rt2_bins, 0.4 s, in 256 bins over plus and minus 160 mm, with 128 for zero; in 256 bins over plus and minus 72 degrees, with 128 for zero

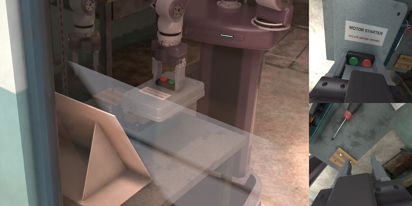R 442 -298 147, 0 0 -100, 67 -74 0, 52. L 471 10 188, 0 1 -100, -19 -98 -1, 68. Base. Camera 1707 577 827, -79 -39 -46, -45 89 2

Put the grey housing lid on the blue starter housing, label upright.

0 128 127 128 128 128 128 113 109 76 119 128 128 128 99 128 128 128
